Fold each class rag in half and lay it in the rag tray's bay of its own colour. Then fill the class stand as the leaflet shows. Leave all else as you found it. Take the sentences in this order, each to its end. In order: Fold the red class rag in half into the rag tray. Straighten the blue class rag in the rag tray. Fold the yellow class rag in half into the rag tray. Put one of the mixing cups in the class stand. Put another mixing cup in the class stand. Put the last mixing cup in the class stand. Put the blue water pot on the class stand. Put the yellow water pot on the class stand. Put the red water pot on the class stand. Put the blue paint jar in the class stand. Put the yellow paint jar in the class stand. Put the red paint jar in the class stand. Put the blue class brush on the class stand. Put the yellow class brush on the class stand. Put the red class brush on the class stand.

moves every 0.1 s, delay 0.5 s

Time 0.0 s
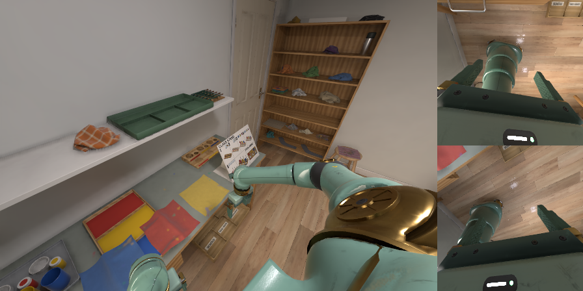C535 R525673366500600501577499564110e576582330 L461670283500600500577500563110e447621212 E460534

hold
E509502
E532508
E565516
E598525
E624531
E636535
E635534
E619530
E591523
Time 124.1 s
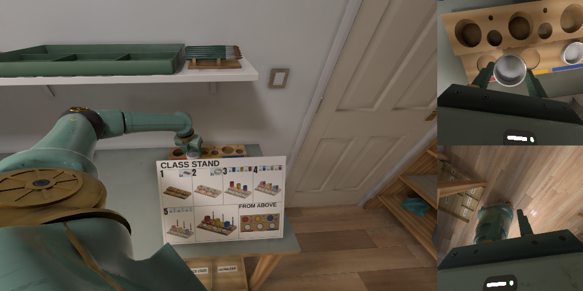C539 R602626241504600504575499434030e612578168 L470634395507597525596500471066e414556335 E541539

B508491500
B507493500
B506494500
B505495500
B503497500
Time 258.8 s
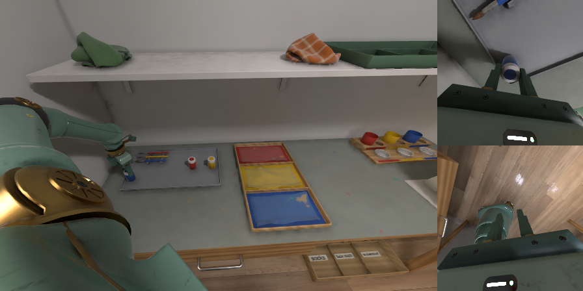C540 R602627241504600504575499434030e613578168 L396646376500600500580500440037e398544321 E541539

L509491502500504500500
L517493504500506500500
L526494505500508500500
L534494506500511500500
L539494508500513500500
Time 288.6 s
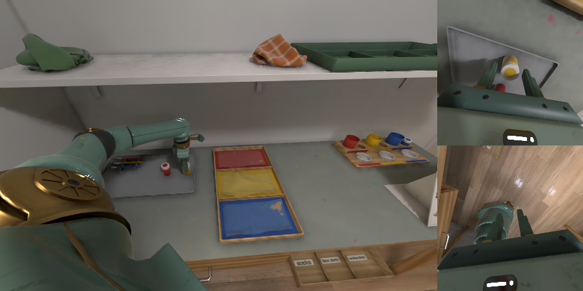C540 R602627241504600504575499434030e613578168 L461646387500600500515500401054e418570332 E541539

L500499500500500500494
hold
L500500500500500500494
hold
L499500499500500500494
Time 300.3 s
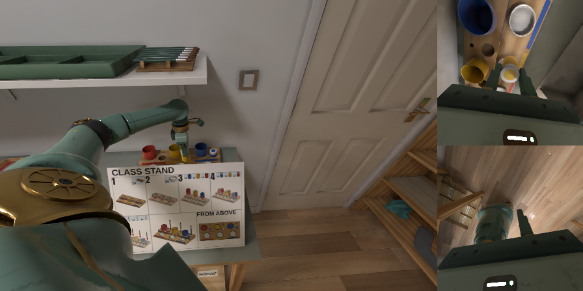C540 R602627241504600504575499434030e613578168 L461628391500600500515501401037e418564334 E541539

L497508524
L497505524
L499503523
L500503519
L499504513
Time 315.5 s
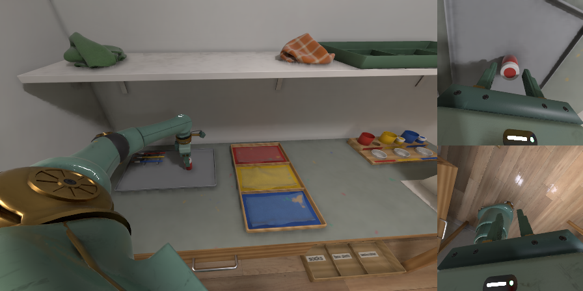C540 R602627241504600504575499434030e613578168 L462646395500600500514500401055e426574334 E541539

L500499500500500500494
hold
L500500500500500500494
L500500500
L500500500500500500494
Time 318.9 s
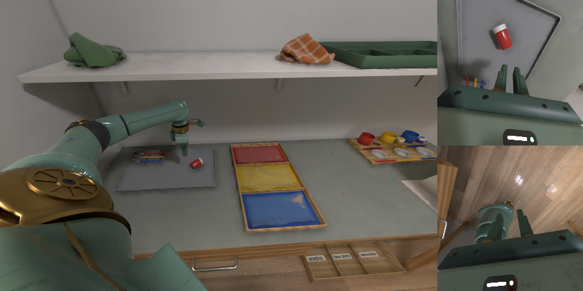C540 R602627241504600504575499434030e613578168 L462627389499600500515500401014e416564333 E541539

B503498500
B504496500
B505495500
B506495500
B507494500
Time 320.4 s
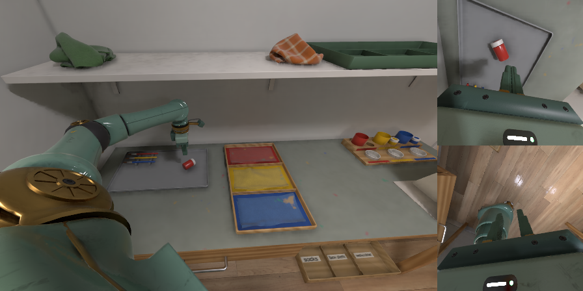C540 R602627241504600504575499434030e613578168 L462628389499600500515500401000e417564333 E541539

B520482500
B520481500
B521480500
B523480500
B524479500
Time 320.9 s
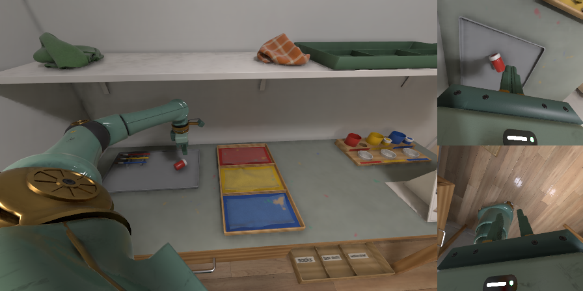C539 R602627241504600504575499434030e614578169 L462627389499600500515500401000e417564333 E541539

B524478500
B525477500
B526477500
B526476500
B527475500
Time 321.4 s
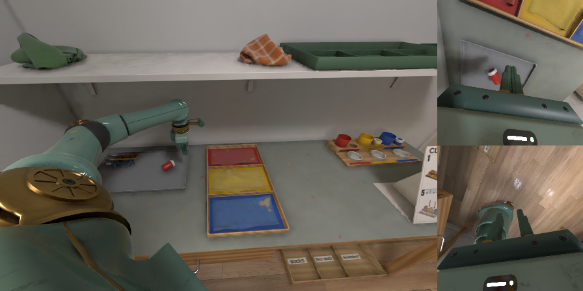C539 R602627242504600504575499434030e613578169 L462627389499600500515500401000e417564333 E541539

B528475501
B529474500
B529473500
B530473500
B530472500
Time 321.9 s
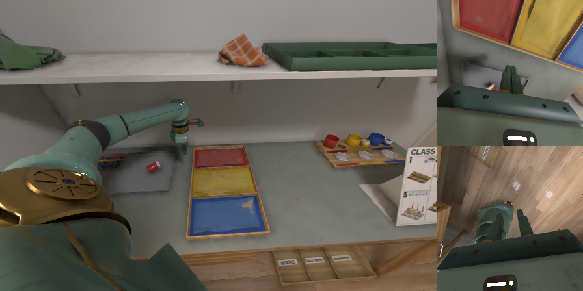C540 R602627241504600504575499434030e613578168 L462627389499600500515500401000e416564333 E541539

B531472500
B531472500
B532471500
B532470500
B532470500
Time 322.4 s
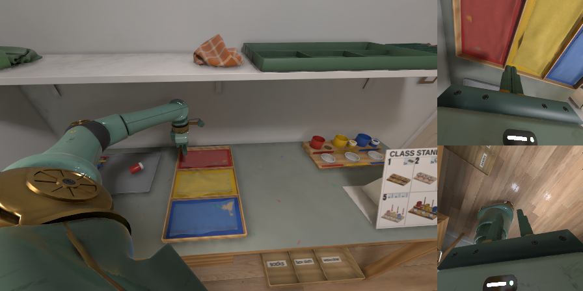C539 R602627241504600504575499434030e613578169 L462627389499600500515500401000e416564333 E541539

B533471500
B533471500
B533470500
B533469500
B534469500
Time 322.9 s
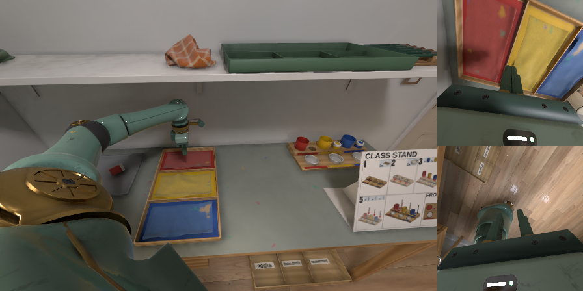C540 R602627241504600504575499434030e613578168 L462627389499600500515500401000e417564333 E541539

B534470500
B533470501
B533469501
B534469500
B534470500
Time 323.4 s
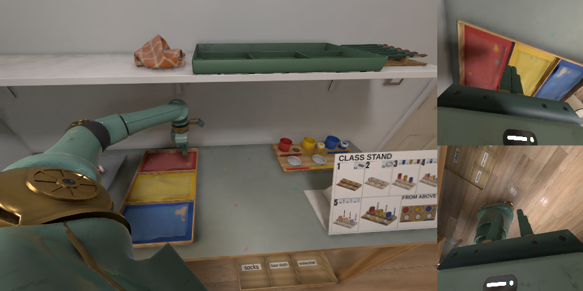C540 R602627241504600504575499434030e613578168 L462627389499600500515500401000e417564333 E541539

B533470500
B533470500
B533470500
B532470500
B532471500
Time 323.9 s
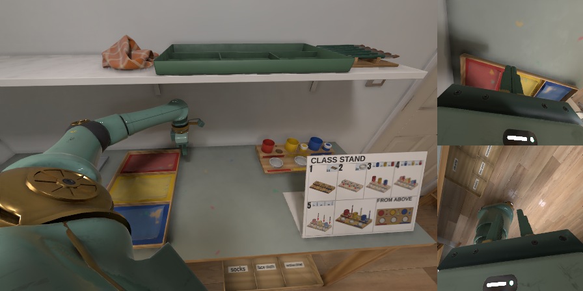C539 R602627242504600504575499434030e613578169 L462627389499600500515500401000e417564333 E541539

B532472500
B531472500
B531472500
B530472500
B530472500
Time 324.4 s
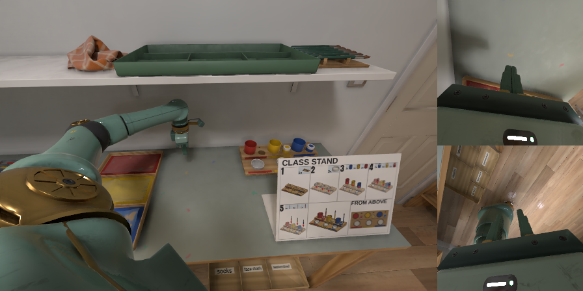C540 R602627241504600504575499434030e613578168 L462627389499600500515500401000e416564333 E541539

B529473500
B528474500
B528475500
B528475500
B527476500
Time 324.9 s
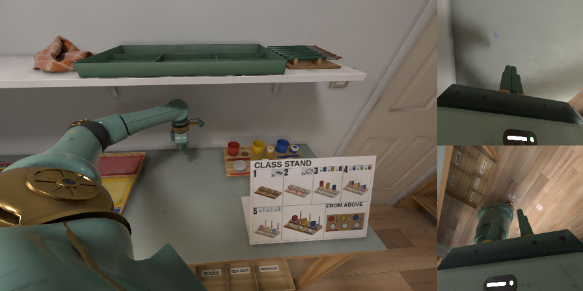C540 R602627241504600504575499434030e613578168 L462627389499600500515500401000e416564333 E541539

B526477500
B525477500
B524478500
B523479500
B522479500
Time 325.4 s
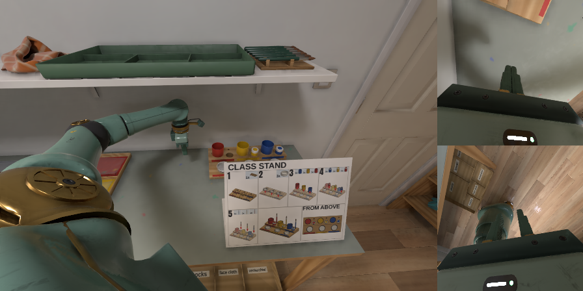C540 R602627241504600504575499434030e615578169 L462627389499600500515500401000e418564333 E541539

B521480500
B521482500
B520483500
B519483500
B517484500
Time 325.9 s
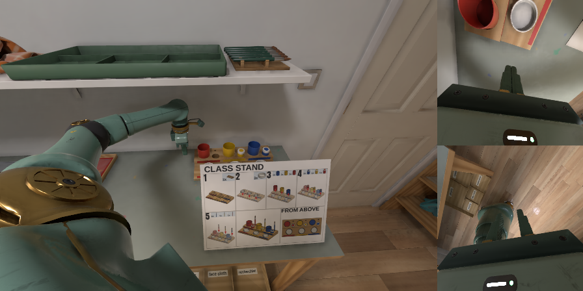C540 R602627241504600504575499434030e613578168 L462627389499600500515500401000e416564333 E541539

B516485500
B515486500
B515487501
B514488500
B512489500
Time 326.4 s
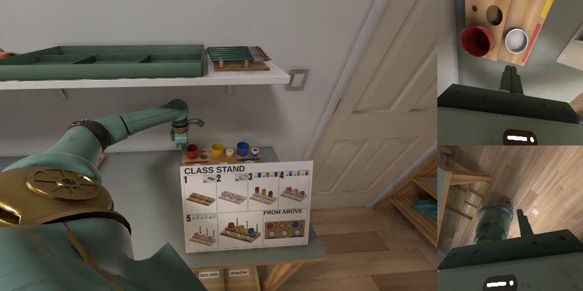C540 R602627241504600504575499434030e613578168 L462628389499600500515500401000e416564333 E541539

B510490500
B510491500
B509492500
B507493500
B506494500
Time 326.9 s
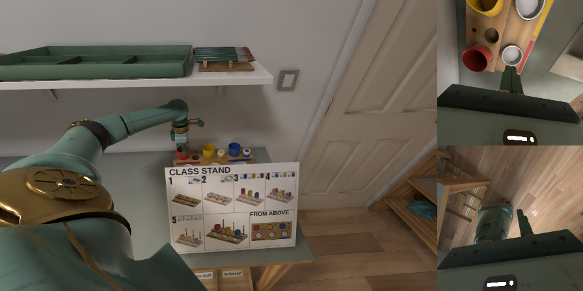C540 R602627241504600504575499434030e613578168 L462627389499600500515500401000e416564333 E541539

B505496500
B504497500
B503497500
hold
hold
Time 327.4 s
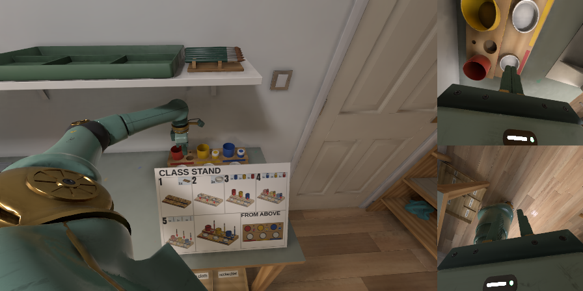C540 R602627241504600504575499434030e614578168 L462627389499600500515500401000e417564333 E541539

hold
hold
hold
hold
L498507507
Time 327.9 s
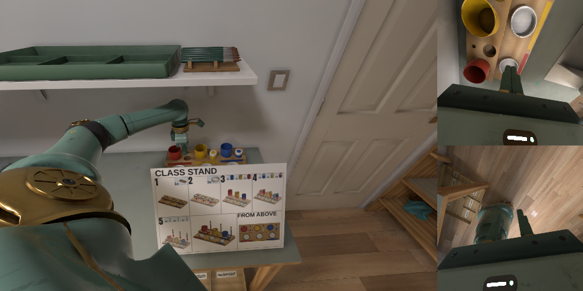C540 R602627241504600504575499434030e613578168 L462627389499600500515500401000e416564333 E541539

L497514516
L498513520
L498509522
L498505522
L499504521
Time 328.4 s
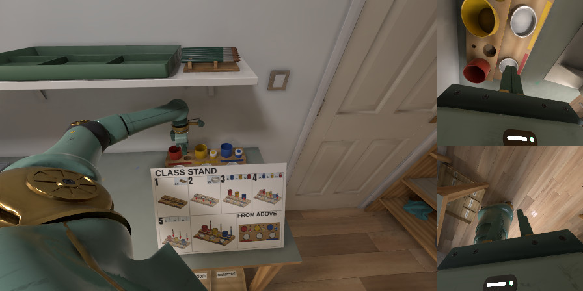C540 R602627241504600504575499434030e613578168 L462627389499600500515500401000e416564333 E541539

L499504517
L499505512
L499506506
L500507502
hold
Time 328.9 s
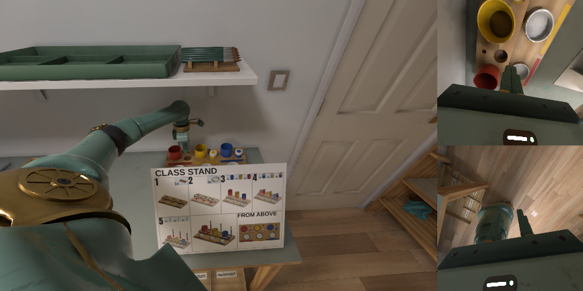C540 R602627241504600504575499434030e613578168 L460633399500600499515499401000e426569336 E541539

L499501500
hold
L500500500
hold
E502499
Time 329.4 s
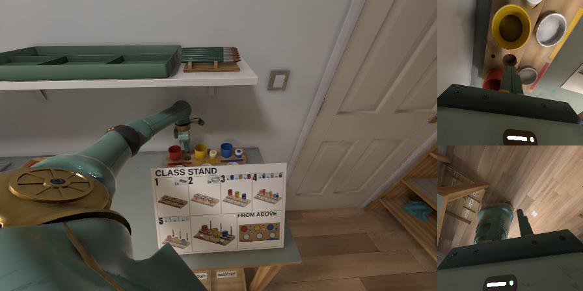C540 R602627241504600504575499434030e613578168 L460637405499600500515500401000e434571338 E541539

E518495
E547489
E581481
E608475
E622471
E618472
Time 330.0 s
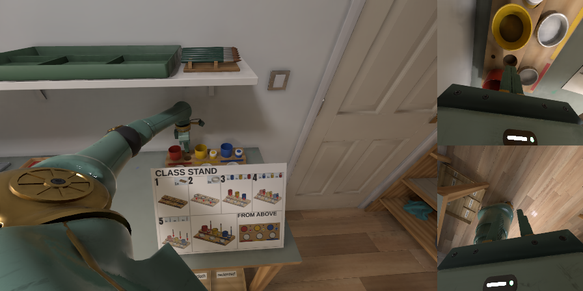C539 R602627241504600504575499434030e613578168 L460637405499600500514500401000e434571338 E541539

E598477
E564485
hold
hold
hold
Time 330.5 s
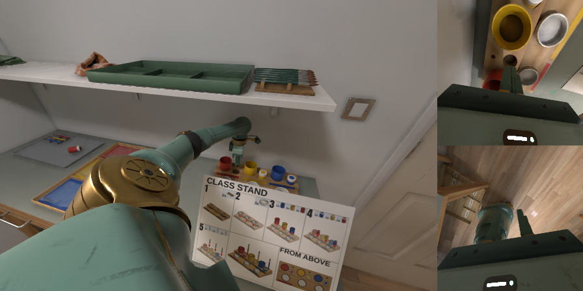C534 R599629198505600502542499409030e579580127 L536639405499600500473500404000e485574355 E566533

hold
hold
hold
L496494496
L492488491
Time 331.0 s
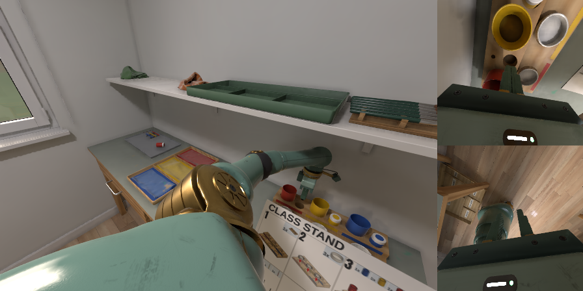C529 R583631165506600500508499400030e539582105 L596641381499600501441500419000e530576352 E586529

L488485488
L487485486
L487491487500499501500
L488498489500498503508
L489502491501496505500
L488503492502495506507
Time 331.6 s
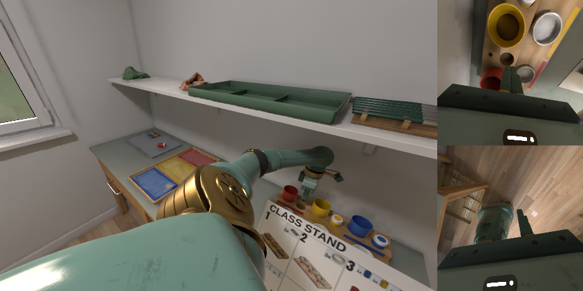C529 R582631165506600500507499400030e539582105 L594638379500600501441501419000e527575354 E586529

L487502492502493508500
L487502492502492510508
L488503492503491511500
L487504493504490512509
L487504493504489512500
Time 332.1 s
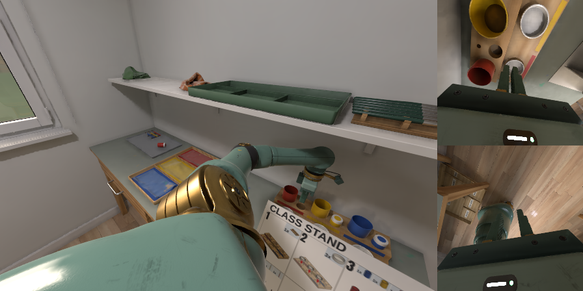C529 R582631165506600500507499400030e539582105 L588635373495600503444499417013e520572358 E586529

L487504493504489513509
L487504493504489513500
L488503495504489513508
L489503495504489513500
L489503495504490512507
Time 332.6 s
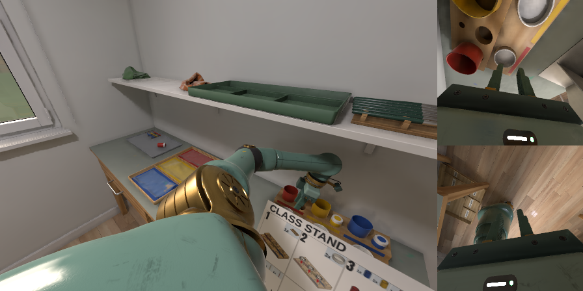C529 R582631165506600500507499400030e539582105 L580638368473596506462495408030e524573356 E586529

L490502496504491511500
L492502496504492510504
L493502496503493509500
L494501497502494507500
L496500498502496505500
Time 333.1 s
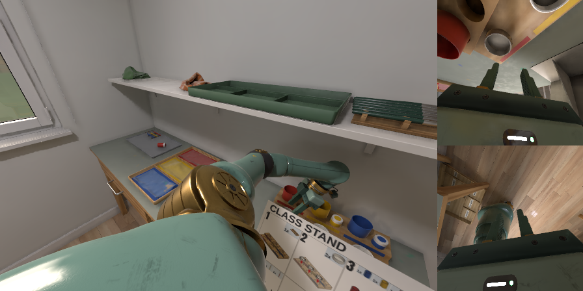C529 R582631165506600500507499400030e539582105 L573640365450586505483496402054e532575352 E586529

L497500499501497503500
hold
L499500500500500501505
hold
L500499500500500500497
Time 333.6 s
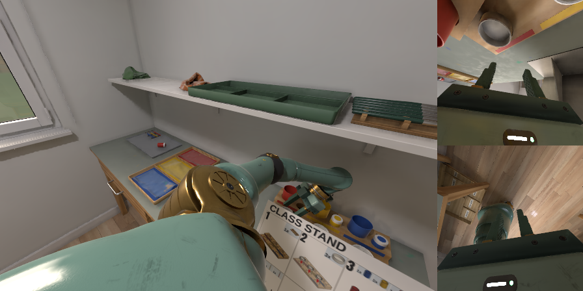C529 R582631165506600500507499400030e539582105 L570641364437578502495499400058e537575348 E586529

hold
hold
hold
E491502
E468508
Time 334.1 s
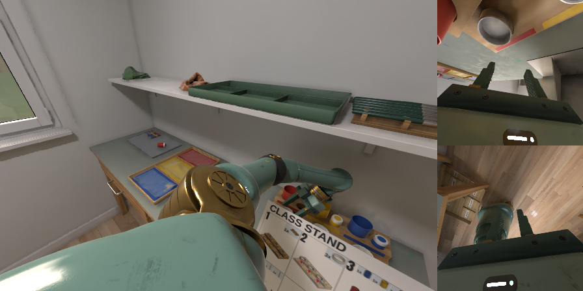C529 R582631165506600500507499400030e539582105 L570641363435576502497500400062e538576347 E586529

E436515
E404523
E383527
E377529
E390526
E418519
